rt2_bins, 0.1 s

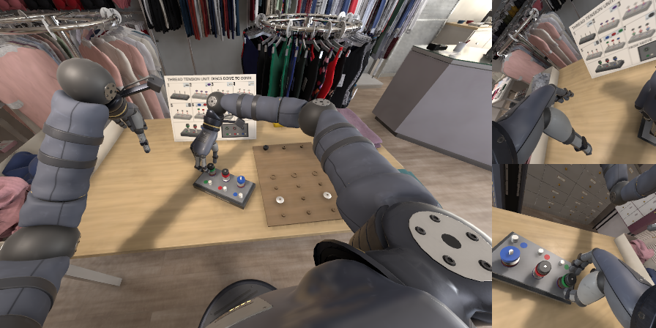R 550 -114 86, 0 -1 -100, -49 87 -1, 34, tips 15 22 124, 24 71 125, 6 71 125, -10 40 66, -21 39 59. L 609 47 238, 0 0 -100, -100 0 0, 96, tips 15 12 123, 21 -106 124, 4 -106 125, -13 -107 122, -28 -104 102. Base. Camera 120 -37 548, 59 -32 -74, -47 -88 0

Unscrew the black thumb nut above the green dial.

0 128 128 128 128 128 91 164 128 128 128 128 128 128 128 128 128 128 128 128 128 128 128 128 128 128 128 128 128 0 128 128 128 128 128 128 128 128 128 128 128 128 128 128 128 128 128 128
